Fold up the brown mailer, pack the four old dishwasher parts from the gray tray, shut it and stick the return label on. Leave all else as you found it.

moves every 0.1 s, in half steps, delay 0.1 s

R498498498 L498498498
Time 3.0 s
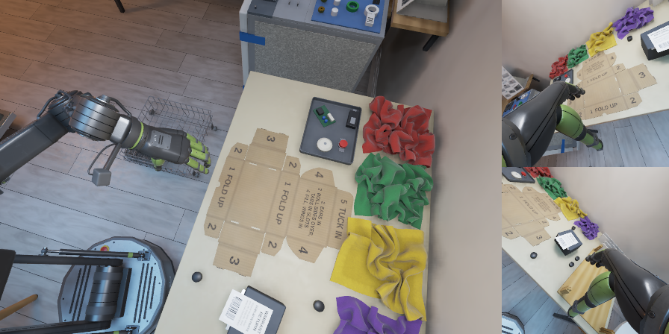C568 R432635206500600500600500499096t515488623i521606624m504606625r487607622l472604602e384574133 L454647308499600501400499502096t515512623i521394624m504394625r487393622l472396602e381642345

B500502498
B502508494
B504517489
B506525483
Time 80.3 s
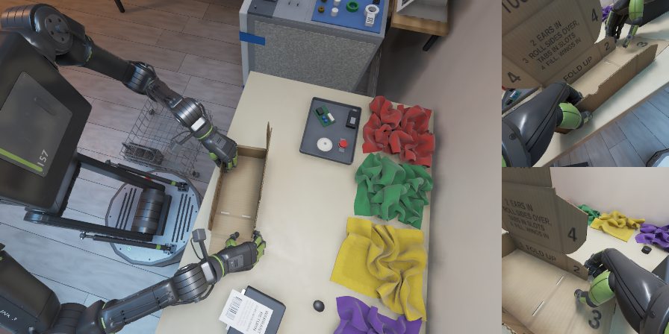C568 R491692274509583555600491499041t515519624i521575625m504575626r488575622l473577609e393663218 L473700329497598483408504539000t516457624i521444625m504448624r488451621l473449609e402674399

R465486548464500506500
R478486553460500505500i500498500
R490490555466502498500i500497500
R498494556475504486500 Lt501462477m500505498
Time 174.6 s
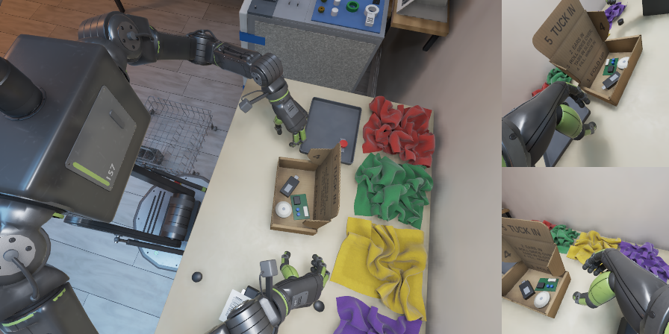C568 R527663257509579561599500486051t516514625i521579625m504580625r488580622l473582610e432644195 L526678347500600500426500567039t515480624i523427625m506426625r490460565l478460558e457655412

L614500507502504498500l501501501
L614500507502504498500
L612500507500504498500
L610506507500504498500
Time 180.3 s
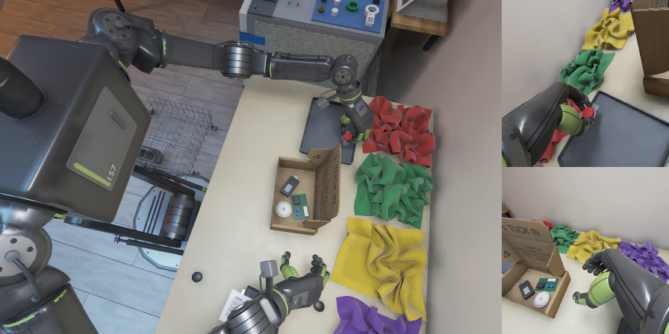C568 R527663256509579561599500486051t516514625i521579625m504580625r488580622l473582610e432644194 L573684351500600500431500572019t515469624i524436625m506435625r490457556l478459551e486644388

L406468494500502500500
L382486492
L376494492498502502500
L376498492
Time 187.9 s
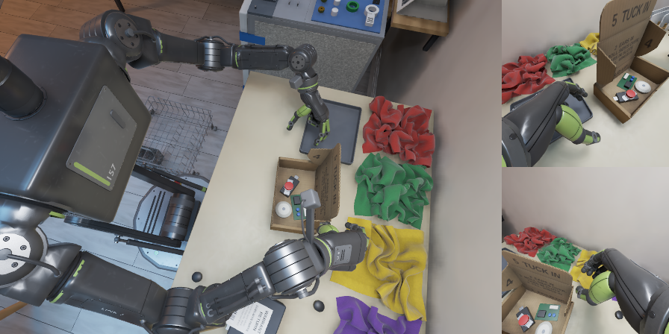C568 R544642273514589543598492484024t515530623i521568625m504571625r488569622l473571610e460650228 L539681350464584460413485547082t515501624i524404625m507405625r490459566l478461560e464656405

R505494576479504487500t500495501i500501500m500501500e527472514 L550518435483498543500
R505496580473504482500t500493502i500502501m500500501e533468522 L520516413488498527500
R506498589469506480500m500501500e535472546 L487514399
R506498593463508478500m500499500 L473516424
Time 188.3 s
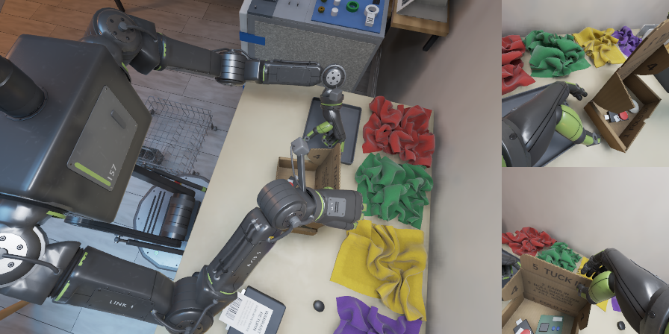C568 R547642290526593525596478483025t515528624i521567625m504568626r488568622l473570610e466645232 L546685333444567451419468549084t515503624i524404625m506404625r490459566l478461560e481651388

R504496594459508477500 L476518462
R503498580463508480500 L487518491
R502498562473506482500e521474553 L492516497500500500500
R502498534485502489500e514478527 L496508498
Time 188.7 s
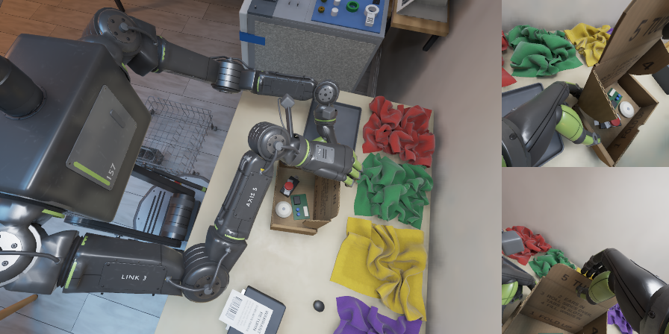C568 R549642308541591498590459486026t515526624i521567626m504568625r488568622l473570610e472640248 L542689326445567451419468549084t515503624i524404625m506404625r490459566l478461560e478655384

Re507488509 L496502498
R498498496500500500500
R496498496
Rt500504500i500496500m500496500r500496500l500496500 Lt499499501
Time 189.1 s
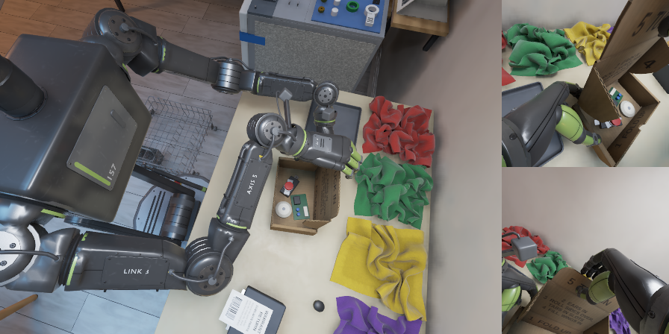C568 R549642310544590494589456487026t515526624i521567626m504568625r488568622l473570610e474637251 L542689326444567451419468549085t515503624i524404625m506404625r490459566l478461560e478655384

Rt500505500i500494500m500495500r500495500l500495500 L498502500
R496500500t500505500i500494500m500495500r500495500l500494500e504490494 L498504498
R492500499t500505500i500494500m500495500r500495500l500494500e505488490
R490498497t500504500i500494500m500495500r500495500l500494500e505488490 Lt498498500
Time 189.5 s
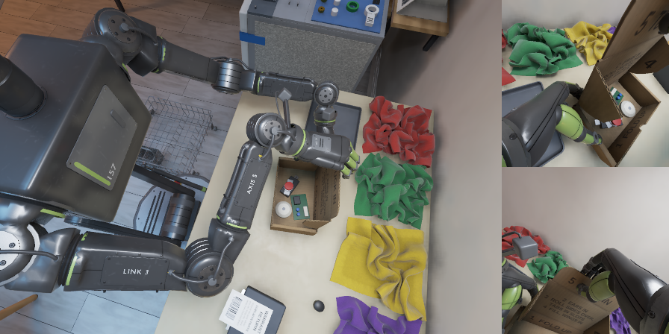C568 R549642311544590494589456487015t515531624i521561626m504562625r488563622l473564610e474637251 L542690326444567451419468549086t517504625i524404625m506404625r490459566l478461560e478655384

R488498499t500504500i500494500m500495500r500494500l500494500 Lt497497500
R488498499t499505500i500494500m500495500r500494500l500494499
R488500501t499505500i500494500m500495500r500494500l500500499 Lt497496500
R488502499500500498500t499500500m500495500r500495500 Lt496496500
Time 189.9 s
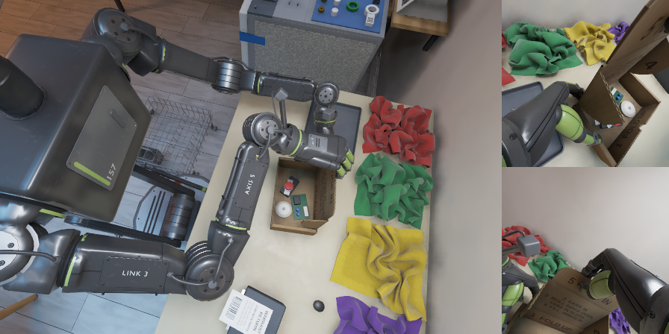C568 R547642311544590494589456487004t515536625i521554626m504556626r488555622l472557609e475635249 L542690326444567451419468549085t517504624i524404625m506404625r490459566l478461560e478655384

R484510499497500482500t501505498i500495498m500499499r500497499l500499500
R482520499494500464500t503522491i499487494m500496497r500497498l500500501
R482526499493500451500t505536482i498481490m500493495r500495498l500499500 Lt496496500
R484530499492500445500t506539478i498478489m501491495r501494497l501496499e477534480
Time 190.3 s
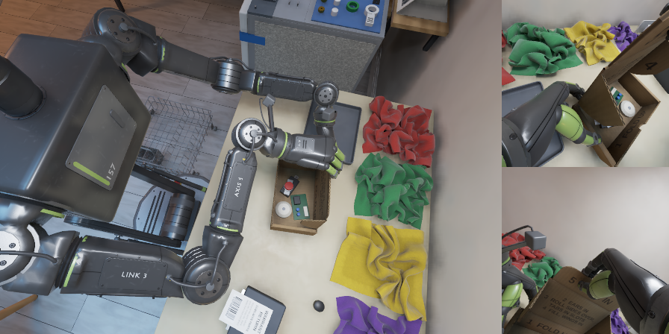C568 R544643311559580492579440489000t515539624i521552625m504553624r487554622l472559610e473639247 L542690326444567451419468549084t516503624i524404625m506404625r490459566l478461560e478655383

R490534497492500445500t505537480r501493497e477534486 L498502498t496496501
R498538498492500445500t505535480i497477488m501490495r501492496e474542498
R500540498492502445500e476540506 Lt496497501
R498540498492500443500e481530515
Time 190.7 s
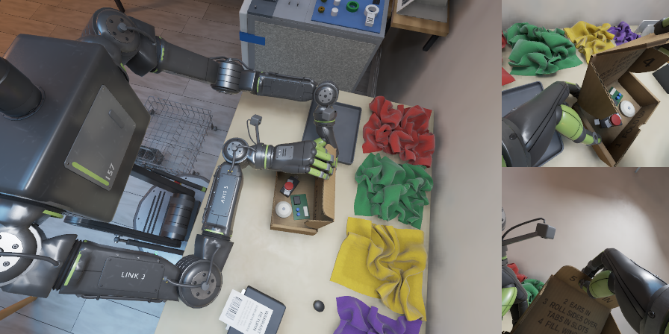C568 R543648311589545487544411494000t515541623i520552626m505553624r487554622l472557609e467648245 L542690326444567451419468549084t516503625i524404625m506404625r490459566l478461560e478655383

R500536496494500445500e486522523
R502534496493500447500 Lt496496500
R504532496493500449500e485524545
R504530496495500454500e478530555
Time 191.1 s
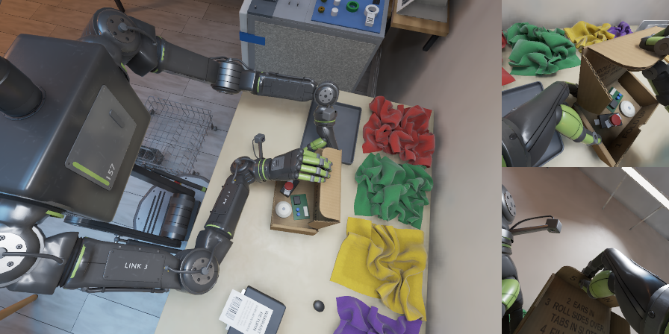C568 R544652311598511486511401499000t515541623i520552626m504553624r487553622l472556609e465651249 L542690326444567451419468549084t515503625i524404625m506404625r490459566l478461560e478655383

R500522498496500470500e481524543
Re491510519 Lt495495500
hold
hold
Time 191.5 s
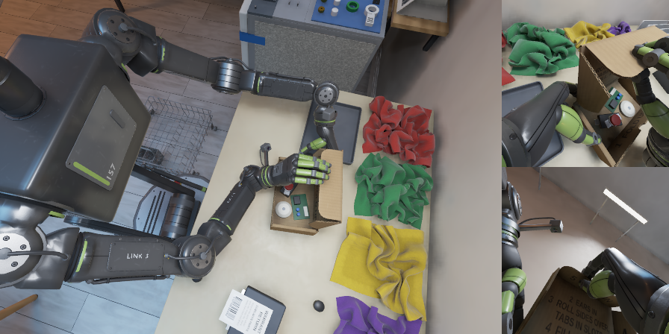C568 R544655311599492486492400502000t515541623i520552626m504553624r487553621l473555609e462655256 L542690326444567451419468549084t515503624i524404625m506404625r490459566l478461560e478655383

R494490498505500520500t504530484i499480490m500492496r502494497l500499500
R486476499507500541500t501513495i500491497m500496499r501497499
R484466499508500555500t500499500i500501500m500501500r500501500l500501500
R486466499510502561500t500498500i499503500m500503500r499503500l500503500
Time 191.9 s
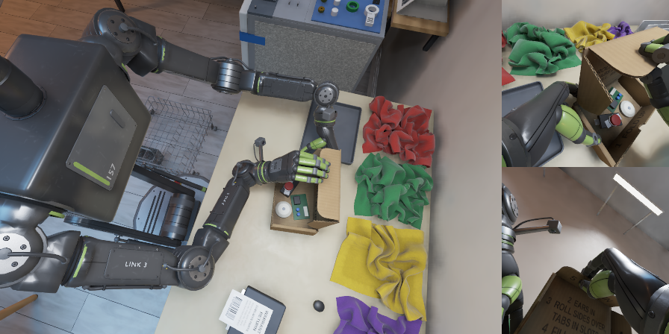C568 R542652311597518486518402498000t515539624i521553626m504554625r487554622l473555609e461656248 L542690326444567451419468549085t515503624i524404625m506404625r490459566l478461560e478655383

R492466499510502561500t500496500i500505500m500505500r499505500l500506500e505490482 Lt495494501
R498466498508500557500t500486500i500512499m500510500r500511500l500509500e514482495
R494462500508500555500t500475500i500524499m500520500r501520500l500522501e518480507
R484464503510498555500t500472501i500528500m500524501r501524501l499528500e517482517
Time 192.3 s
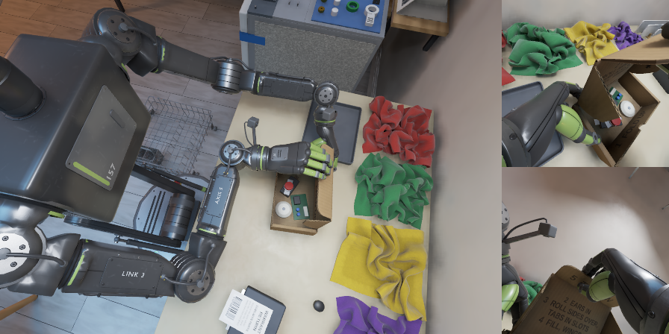C568 R541647311583554488553416492017t515530624i521562625m504562625r487563622l472564609e463654246 L542690326444567451419468549085t515503624i524404625m506404625r490459566l478461560e478655383

R486472507525494550500i500521500m500518501l500519500e513488517
R493484508539492547500t500490500m500513500r500513499l501507499
R499494508545492545500l501501500
R504498506543490545500l501502500e508488503 Lt495494500
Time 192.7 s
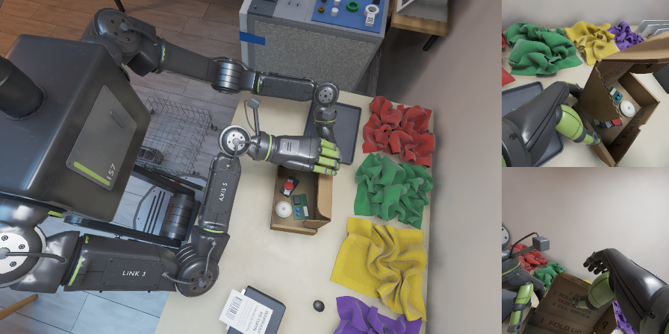C568 R538643314555583510583448480067t515506624i521588625m504587625r487587622l473588609e465652251 L542690326444567451419467549084t515503625i524404625m506404625r490459566l478461560e478655383

R516504501539488547500e521470489
R530510494531488548500l500502499e523466491
R539518491521488545500e524462494
R537518490512488535500l499503499e527456492
